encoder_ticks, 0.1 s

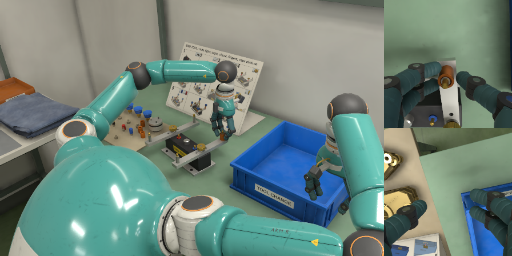R joints 108 111 -53 118 118 -106 -42, 368 -380 183, 0 0 -100, 15 99 0, 51, tips 0 -34 145, 12 34 147, -12 34 147. L joints 123 49 -76 87 -79 97 -40, 540 79 94, 0 4 -100, -26 -97 -4, 18, tips 0 18 145, 12 -16 146, -12 -17 147. Torso joints 380. Camera -286 -602 774, 60 61 -52, 69 -72 -4
3273,3315,1447,3389,3391,844,1570,51,0,-34,145,12,34,147,-12,34,147,3450,2610,1187,3033,1154,3150,1594,18,0,18,145,12,-16,146,-12,-17,147,380

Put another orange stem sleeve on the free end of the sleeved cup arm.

3273,3315,1447,3389,3391,844,1570,51,0,-34,145,12,34,147,-12,34,146,3450,2610,1187,3032,1154,3150,1594,24,0,21,145,12,-20,146,-12,-21,147,380
